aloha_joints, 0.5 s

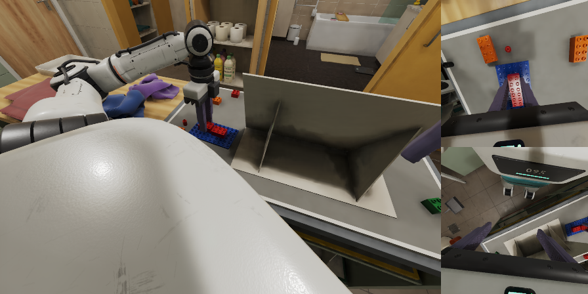R joints 120 14 -66 94 -55 115 -85, 304 -32 317, 0 0 -100, 1 100 0, 128. L joints -14 79 27 120 86 -106 -36, 325 443 44, 0 0 -100, 87 49 0, 30. Torso joints 329. Base. Head 54 49. Camera 115 64 416, 38 54 -75, 81 -58 0
[-0.248, 1.378, 0.473, 2.088, 1.509, -1.852, -0.623, 0.24, 2.101, 0.245, -1.147, 1.639, -0.954, 2.013, -1.483, 1.00, 0.329, 0.000, 0.000, 0.000, 0.951, 0.851]

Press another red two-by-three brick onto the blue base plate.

[-0.246, 1.389, 0.455, 2.092, 1.514, -1.834, -0.603, 0.00, 2.101, 0.245, -1.147, 1.639, -0.954, 2.013, -1.482, 1.00, 0.329, 0.000, 0.000, 0.000, 0.948, 0.851]
